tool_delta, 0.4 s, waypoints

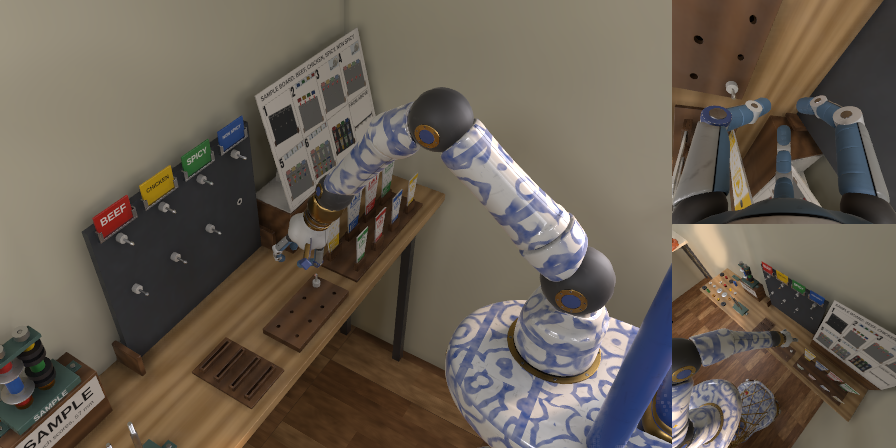R -100 964 1011, -38 89 24, -75 -45 49, 35, tips 0 -26 146, 22 12 146, -22 12 146. Base. Camera 1088, 0 65 76, 100 0 0

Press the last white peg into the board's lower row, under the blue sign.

R471461513546499500500t500501500i500500500m500500500 B500500500
